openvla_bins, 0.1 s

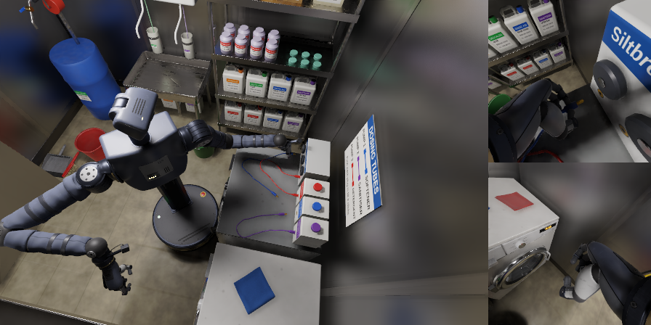R -470 487 992, 21 45 87, 16 86 -48, 17, tips 17 24 106, 17 69 107, 6 44 74, -10 40 66, -22 39 59. L 287 -48 1494, 27 74 62, -22 67 -71, 2, tips 19 -34 106, 18 -57 109, 6 -45 62, -10 -43 56, -22 -42 51. Base. Camera 1303, 4 -49 -87

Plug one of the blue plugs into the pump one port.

128 128 128 128 128 128 46 128 128 128 128 128 128 128 128 128 128 128 128 128 128 128 128 128 128 128 128 128 0 128 128 128 128 128 128 128 128 128 128 128 128 128 128 128 128 128 128
